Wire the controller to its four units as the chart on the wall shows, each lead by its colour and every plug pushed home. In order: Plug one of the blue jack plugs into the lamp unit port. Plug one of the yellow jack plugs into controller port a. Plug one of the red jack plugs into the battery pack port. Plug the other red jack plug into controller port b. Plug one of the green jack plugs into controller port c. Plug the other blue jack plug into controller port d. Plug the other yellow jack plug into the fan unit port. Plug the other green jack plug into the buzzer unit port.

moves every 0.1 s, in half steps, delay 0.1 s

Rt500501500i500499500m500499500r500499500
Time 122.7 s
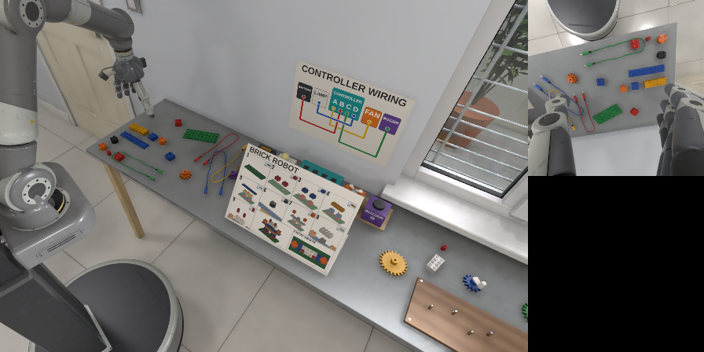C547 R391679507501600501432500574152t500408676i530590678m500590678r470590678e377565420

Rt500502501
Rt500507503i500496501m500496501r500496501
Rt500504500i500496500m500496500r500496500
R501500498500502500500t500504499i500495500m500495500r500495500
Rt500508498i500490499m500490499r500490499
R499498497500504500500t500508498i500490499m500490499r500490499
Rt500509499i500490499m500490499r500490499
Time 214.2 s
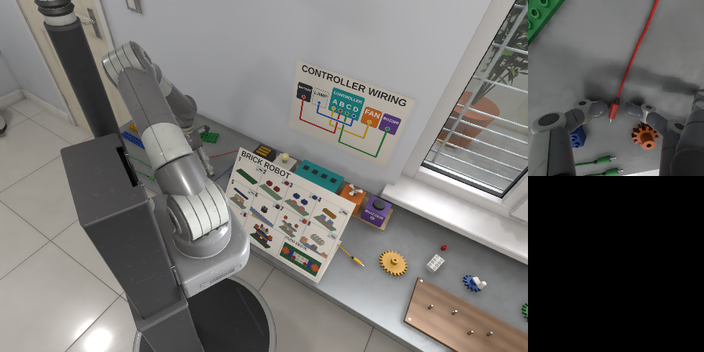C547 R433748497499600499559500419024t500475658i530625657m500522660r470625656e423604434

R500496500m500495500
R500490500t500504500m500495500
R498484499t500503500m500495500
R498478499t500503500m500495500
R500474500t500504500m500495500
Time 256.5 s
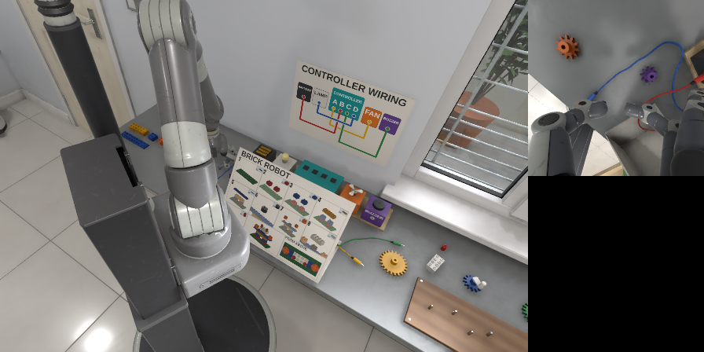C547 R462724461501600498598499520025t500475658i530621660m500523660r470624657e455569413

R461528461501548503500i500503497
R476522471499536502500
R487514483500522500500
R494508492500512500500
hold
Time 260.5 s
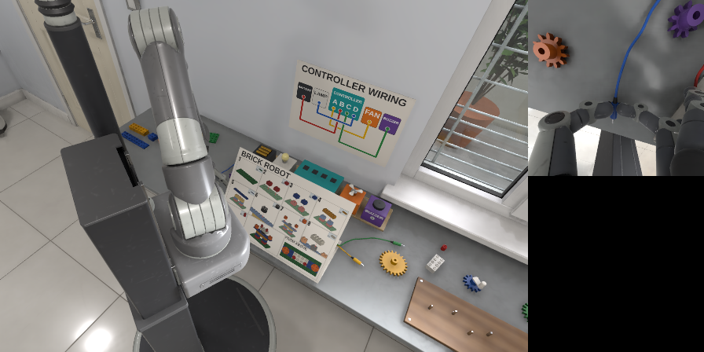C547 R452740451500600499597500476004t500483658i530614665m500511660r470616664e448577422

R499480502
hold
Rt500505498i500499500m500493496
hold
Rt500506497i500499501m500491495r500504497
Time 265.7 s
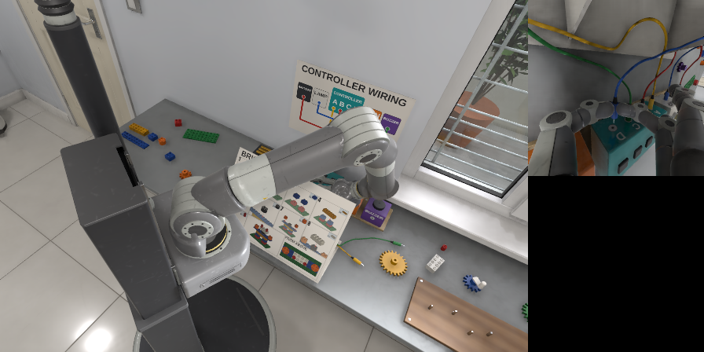C547 R567738439449579534433439542002t500485658i530595676m500510660r470596676e555605377

R507502505
R506502506
R504500508
R504498506
R505500504
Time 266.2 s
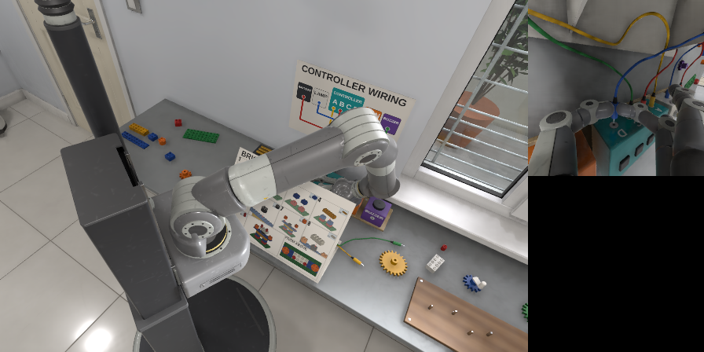C547 R568738440449579534433439542002t500485658i530595676m500510660r470596676e555606377

R503500503
R501500504
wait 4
R498500499
hold
R499498502
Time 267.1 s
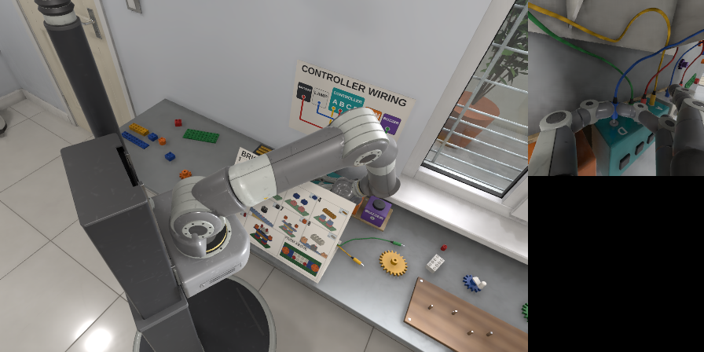C547 R569738441449579534433439542002t500485658i530595676m500510660r470596676e555607378

hold
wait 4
R502500501
R505500504
R507500509
R509500512
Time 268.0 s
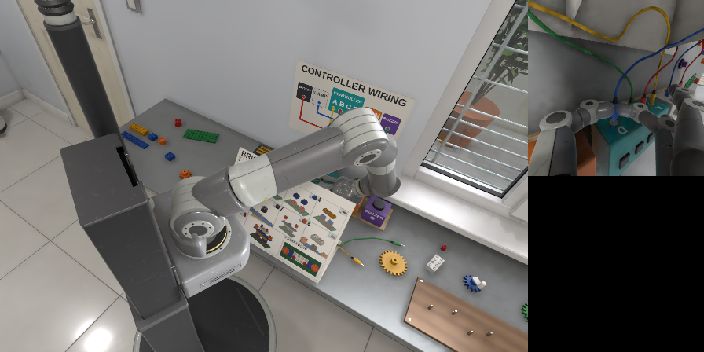C547 R569738441449579534433439542002t500485658i530595676m500510660r470596676e555607378

R510500514
R508500513
R508498513
R509498512
hold
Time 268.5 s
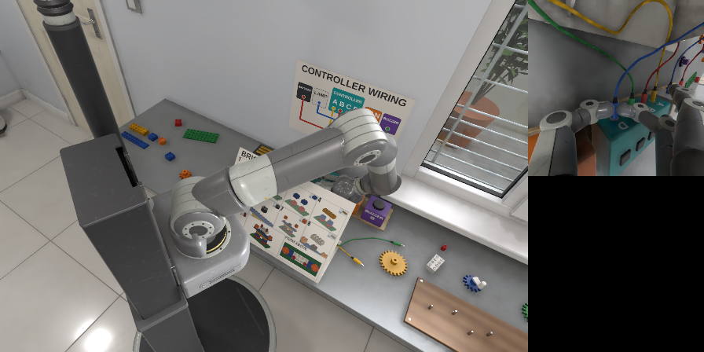C547 R570738444449579534433439542002t500485658i530595676m500510660r470596676e556608380

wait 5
R503498503
R501498503
R500500500
R499500497
R498500495
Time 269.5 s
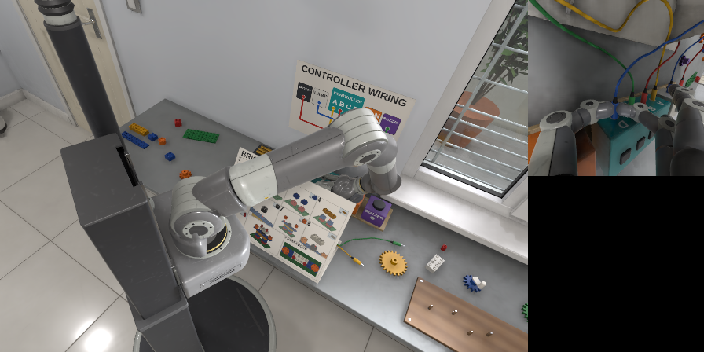C547 R570738444449579534433439542002t500485658i530595676m500510660r470596676e556608380

hold
hold
R497500497501500503500t500509495m500485491
R499500496502500505500t500501500m500499500
Rt500498500m500501500
R497500497t500497500m500503500
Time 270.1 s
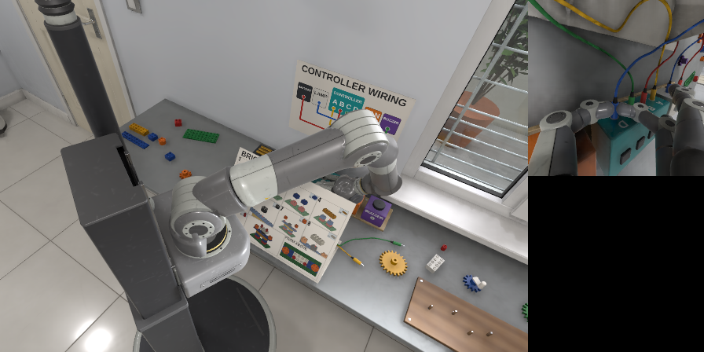C547 R570738444448578534434438541003t500485658i530595676m500511661r470596676e556609379

Rt500496499m500503499
Rt500492499i500508496m500509499r500508496
R503498499t500492500i500518490m500509500r500518490
R503494497t500495500i500520488m500507500r500520488
R505486491i500518488r500518488
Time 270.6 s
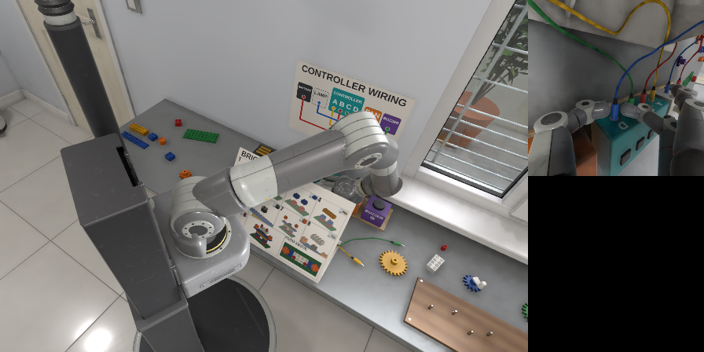C547 R570738443448578535434437541018t500478658i530603672m500519660r470603672e556609378

R507478486i500513490r500512491
R512466479498500495500i500509493r500508493
R518456474493504489500t500501501m500499500
R524450473489512483500t500501500r500503497
R530450475484522479500t500501500i500501499
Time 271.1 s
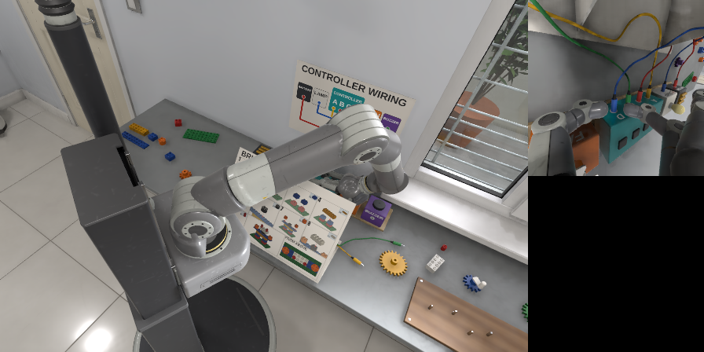C547 R573731439451581534432441543023t500476658i530624658m500522660r470623659e553602376

R534450476479536476500
R534450476475546474500
R536454470472554477500
R540458465471560479500e426444542
R540464459470562483500e434458549
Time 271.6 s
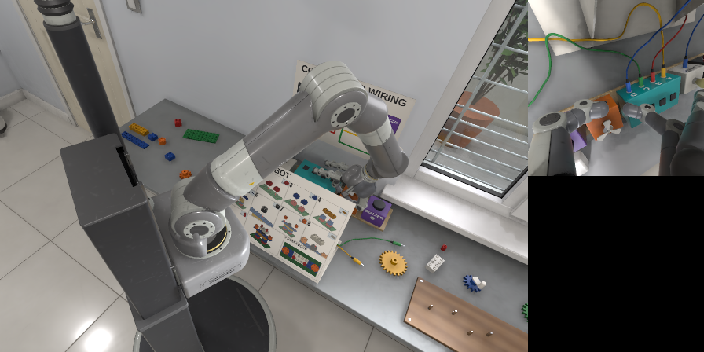C547 R583718431482594527445467576021t500476658i530625657m500521660r470624657e535581379

R536470451469564487500e446472551
R534480440470568494500e463486544
R532488427475572498500e479498537
R528506414480578502500
R520526407489580502500
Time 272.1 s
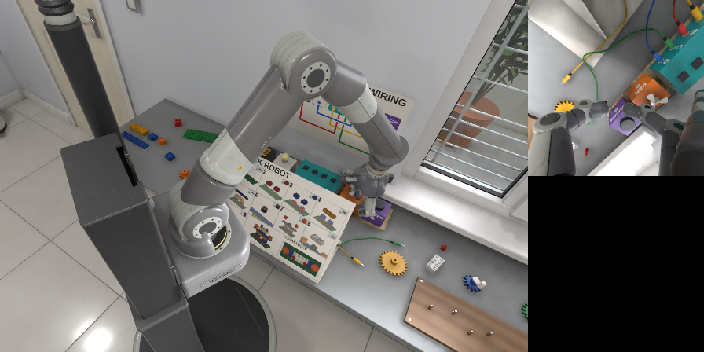C547 R594710414502600506502494600021t500476658i530625657m500521660r470624657e523574390

R510544406493576502500
R500556409497566501500
R489562422500546500500
R482562436500528500500
R482550455498514499500
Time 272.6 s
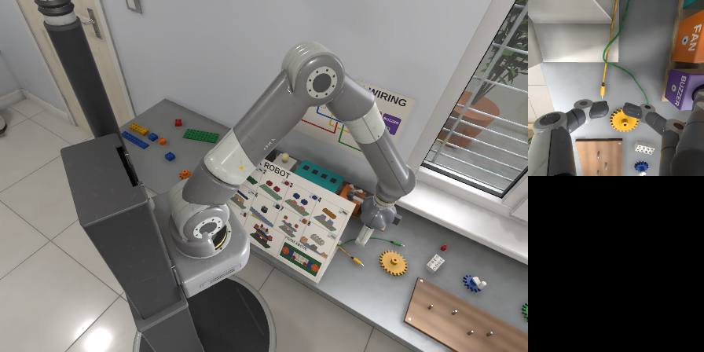C547 R595722390501600500562500578021t500476658i530625657m500521660r470624657e529579390

R484536473
R490522486
R494512492
R496506499
hold
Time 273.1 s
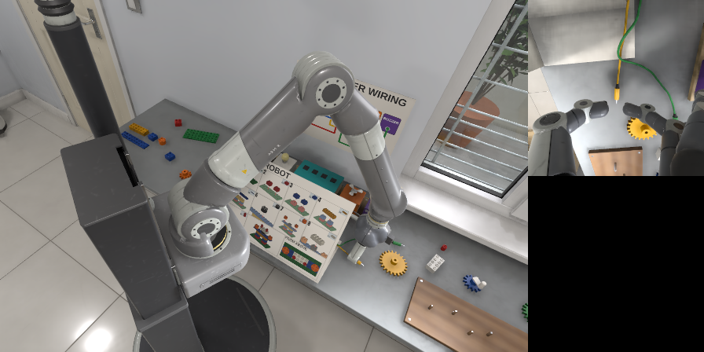C547 R592732382501600499567500574021t500476658i530625657m500521660r470624657e534582388

hold
hold
R502510501505502498500
R503522503509504493500m500501500
R502536501510508489500
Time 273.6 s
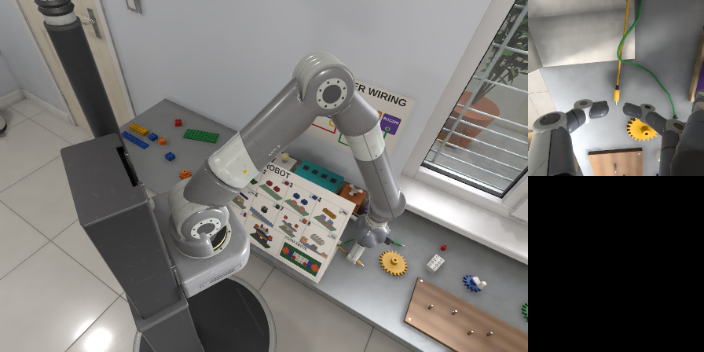C547 R591733383502600500567498574021t500476658i530625657m500521660r470624657e534582387

R501542503513510488500
R501538503510508491500
R502532501506504494500
R501528503
R500524500
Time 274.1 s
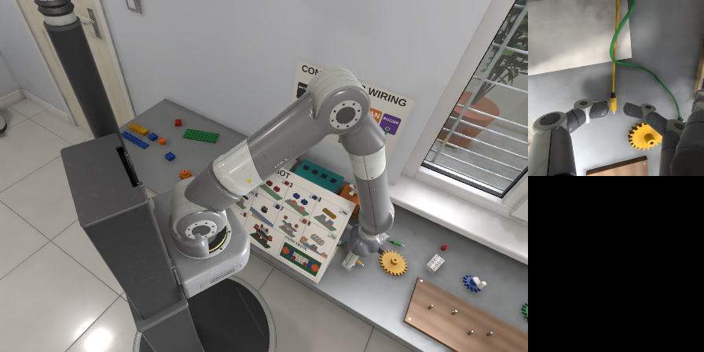C547 R592743384510599508571487569022t500477658i530625657m500522660r470624657e540586378

R500518500
R500512500
R500506500
hold
R500502500t500504500m500495499
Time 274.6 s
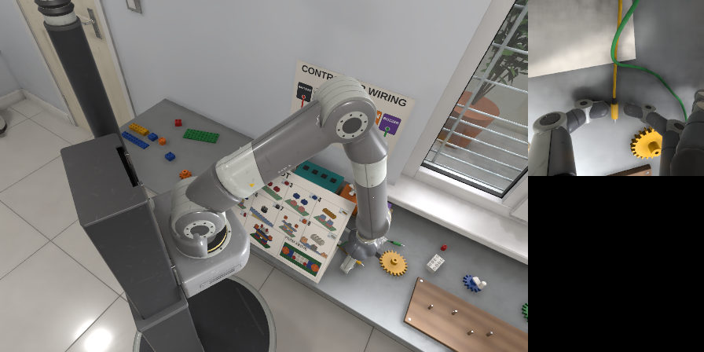C547 R592747384511599509571486569022t500477658i530625657m500522660r470624657e543589377

Rt500505500
Rm500495500
Rt500503500m500495500
Rt500503500m500495500
Rm500495500
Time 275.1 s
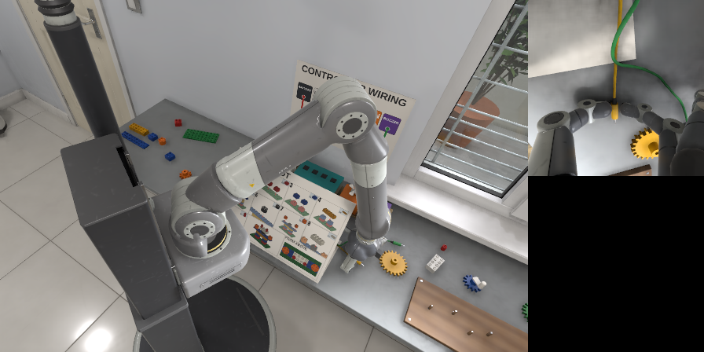C547 R592747384511599509571486569011t500482657i530625657m500515660r470624657e543589376

Rt500503500m500495500
Rt500504500m500495500
Rt500502499i500499501m500496497r500499501
Ri500496503m500496497r500497503
R500500500t500503499i500495505m500494497r500496504
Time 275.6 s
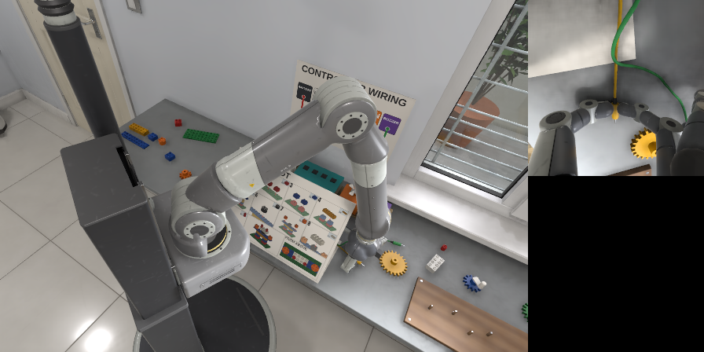C547 R592747384511599509571486569005t500484658i530624657m500512660r470624657e543589376

R500494500t500503499i500495504r500495505
R500486500i500496503r500495504
R500480500r500499501
R499476502
R499470502
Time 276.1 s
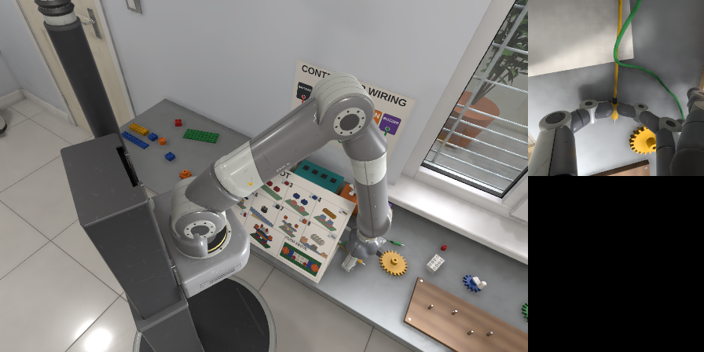C547 R592744384511599509571486569004t500484658i530618663m500511660r470617664e542587377

R500466500
R501474498
R501490498e493494508
R502498501e497500508
Re499500504
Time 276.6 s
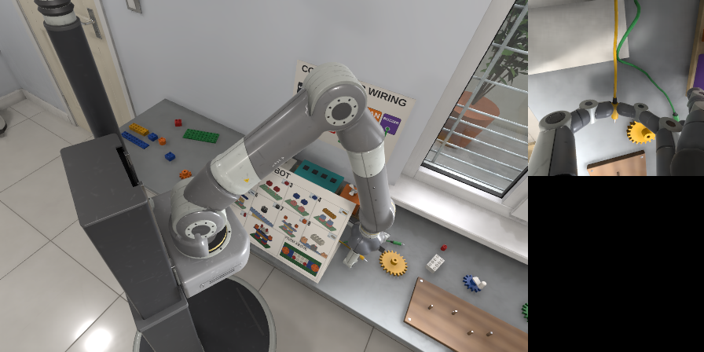C547 R592738384511599509571486569004t500484658i530618663m500511660r470620661e537583378

hold
Rt500504498i500499501
Ri500498502m500493497
R508500501500498500500t500505497m500493496r500499501
R519498500500494500500i500497502m500492495
R534496499500488500500
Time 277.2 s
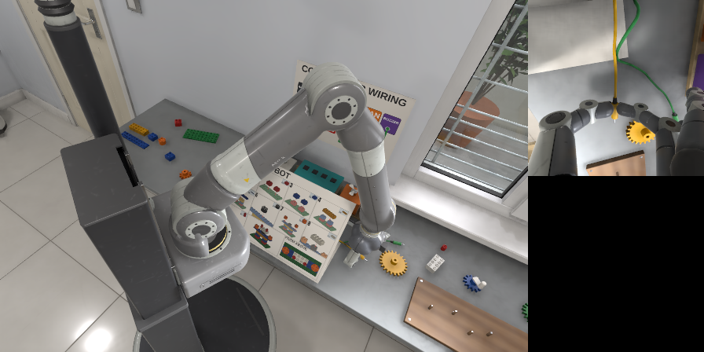C547 R593738384511599509571486569004t500484658i530616664m500511660r470620661e538583379

R547494498503480499500t500506497i500497502m500490495r500498501
R559490500503474497500
R562488499506468496500t500507496i500498502m500489494r500499501
R547484504511462493500t500508496i500498502m500488493r500495504
R528482506516456491500
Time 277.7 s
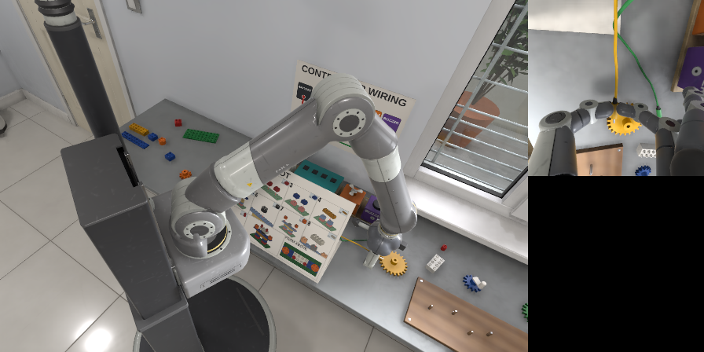C547 R607736384510599513554483582003t500484658i530613666m500511660r470618663e542587374

R507478511522450491500t500509495m500487492r500498501
R488476515528448493500i500500499m500486492r500499500e500504403
R479474516532446494500i500500499m500485491r500499501e500512403
R475474517535444497500t500510494i500499500r500495503e505524408
R473480522534444501500i500496502m500484490
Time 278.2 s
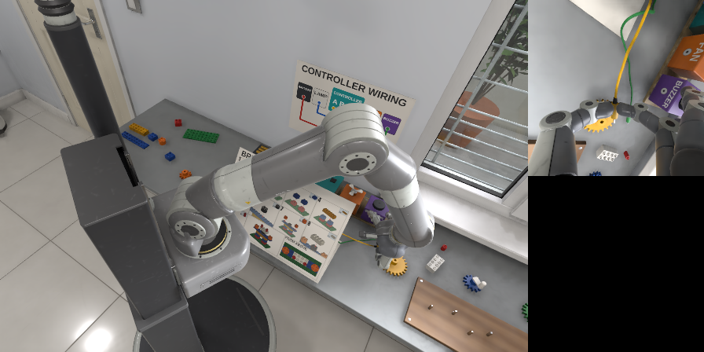C547 R608730388505593537510462592003t500484658i530611668m500511660r470614666e544589351

R473486529528446504500t500511494i500495503m500483490r500499501
R469496540520450505500t500511493m500482489r500497502
R466504548513454507500
R466512556509456505500t500512493i500497502m500481488r500499500
R466518560505458504500m500480487r500499500
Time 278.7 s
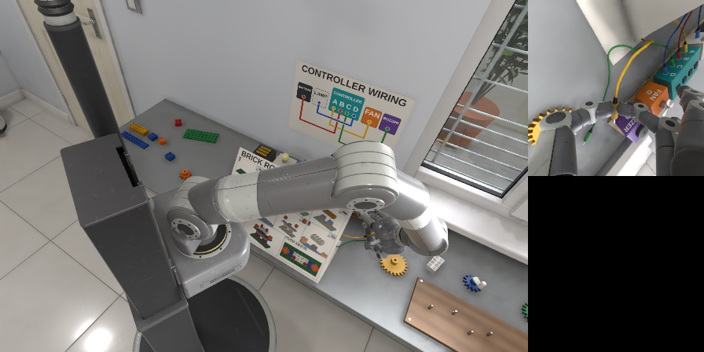C547 R600727398479582553469443576003t500484658i530606670m500511660r470607670e549598342

R465518562503460503500t500513492i500497502r500498501
R465518562501460503500m500479486r500495503
R467518563501460503500t500514491i500498501m500478485r500495503
R467518563501462503500i500498501r500496502
R473520554501468503500t500515491i500497502m500477485r500497501
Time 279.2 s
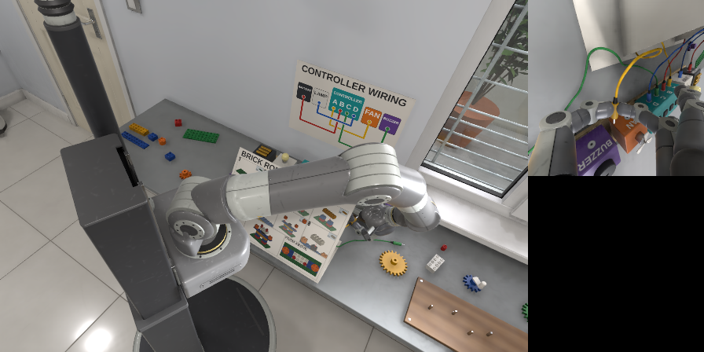C547 R590732414458580543444440556003t500484658i530603672m500511660r470604672e556607353

R480520544501476503500m500476484r500497501
R491520531502484501500
R499518521500492500500t500516489i500497501m500475482r500498501
R502512513
R504506508i500497501m500474481r500497502
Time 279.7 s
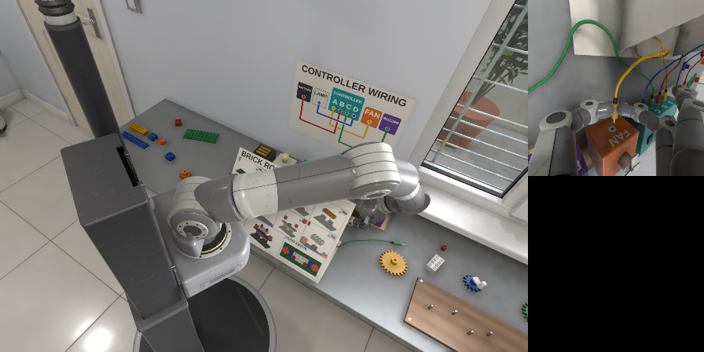C547 R585737425448579534434438543003t500485658i530600674m500511661r470600674e560615362

R504502506
Rt500517488i500498501m500473480r500497501
hold
hold
hold
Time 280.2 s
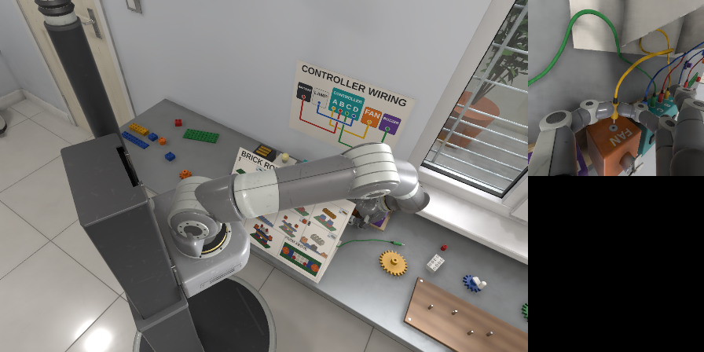C547 R586738427448579534434438543003t500485658i530596675m500511661r470595676e561616363

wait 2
R504500501i500498501r500499501
R507500505
R506500506
R504500508
R504500508
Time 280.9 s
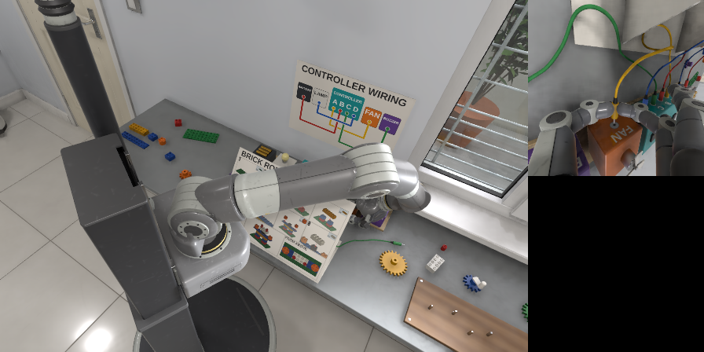C547 R587738428448579534434438543003t500485658i530595676m500511661r470595676e561617364

hold
R503500503
hold
hold
hold
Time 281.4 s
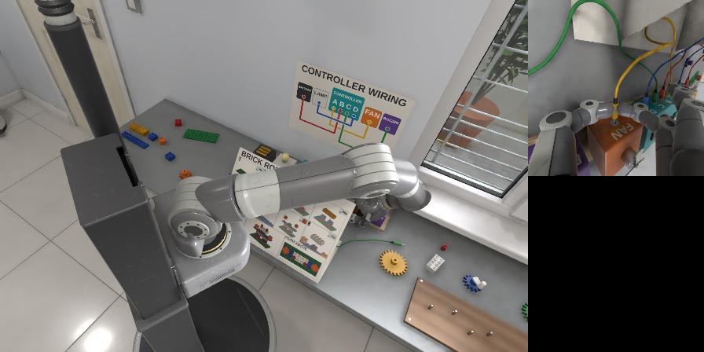C547 R588738429448579534434438543003t500485658i530595676m500511661r470594676e561618365

hold
hold
hold
hold
hold
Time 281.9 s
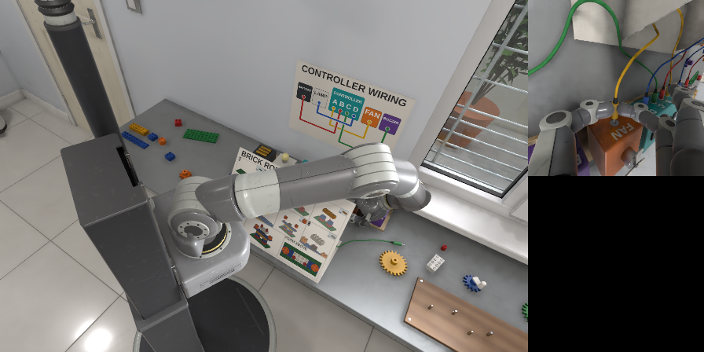C547 R588738429449579534434438543003t500485658i530595676m500511661r470594676e561618365

hold
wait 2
R501500503
R504500508
R505500510
R507500511
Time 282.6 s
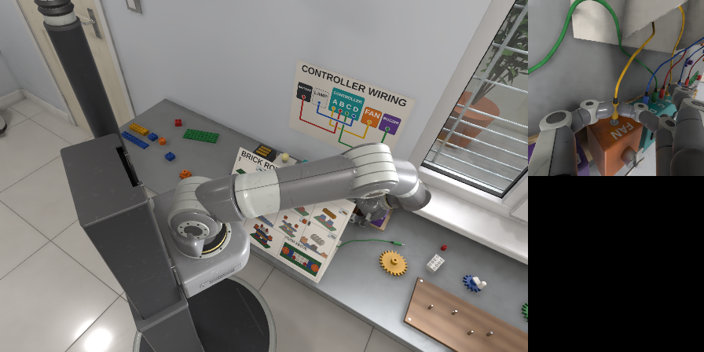C547 R588738429449579534434438543003t500485658i530595676m500511661r470594676e561618365

R508500513
R508500513
R508498513
R508498513
hold
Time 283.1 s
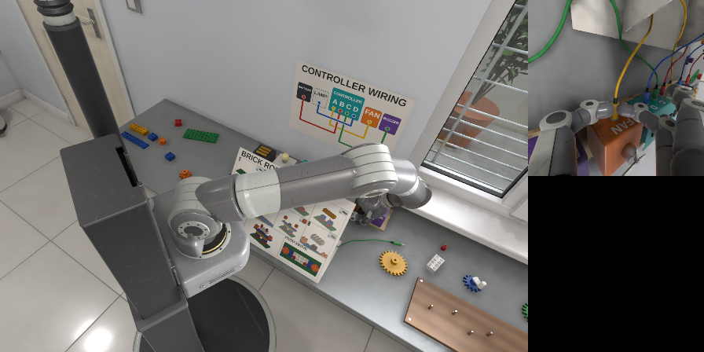C547 R589738431448579534434438544003t500485658i530595676m500511661r470594676e562619367

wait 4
R504498508
R502498505
R501498503
R500498500
R499498497
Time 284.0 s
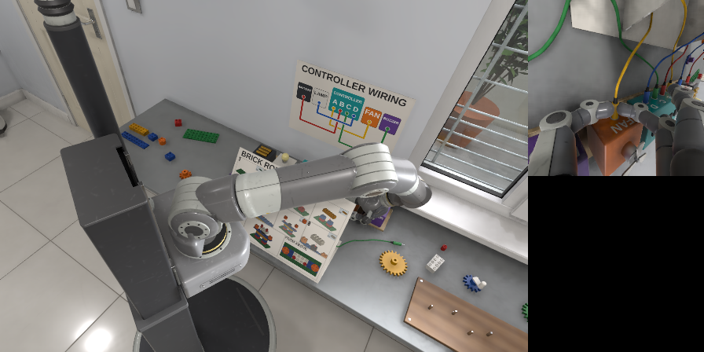C547 R589738432449579534434439544003t500485658i530595676m500511661r470594676e562619367

hold
R499500496
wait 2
R499500497502500501500t500509495m500485491
R499500497503500503500t500499500m500499500
Rt500498500m500501500
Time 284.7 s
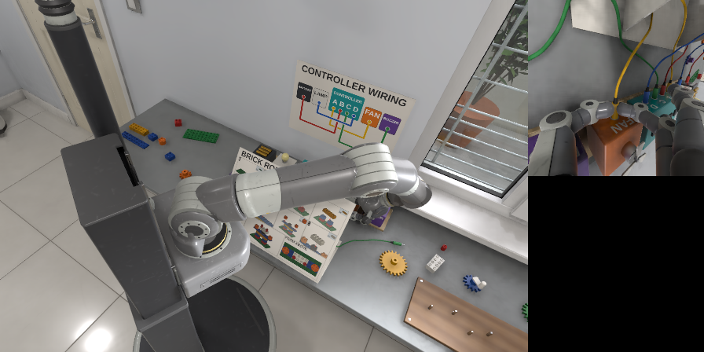C547 R589738431448579534434438543003t500485658i530595676m500511661r470594676e562619366

Rt500497500m500503500
R498500499t500496500m500504500
Rt500492500i500509496m500509500r500509496
R501498498i500519490m500509500r500519490
R503494497t500496500i500520489m500507499r500523486
